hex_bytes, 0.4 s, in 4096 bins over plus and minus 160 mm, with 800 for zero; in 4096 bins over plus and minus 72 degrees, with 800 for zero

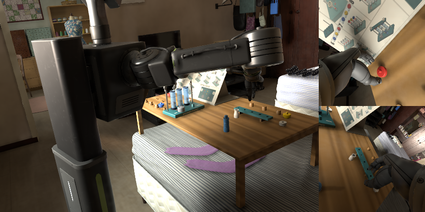R 343 345 1049, 0 100 0, 45 0 89, 28, tips 12 19 105, 20 60 105, 5 60 106, -8 34 55, -18 33 50. L 21 428 1626, -9 98 15, -87 0 -49, 49, tips 13 -8 105, 20 -70 105, 5 -70 105, -8 -34 56, -18 -33 50. Base. Camera 698, -3 31 95, 99 10 0

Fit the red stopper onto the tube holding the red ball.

800800800800800800A7A80080080080080080080080080080080080080080080083881B914800800800643800800800800800800800800800800800800800800800800800800
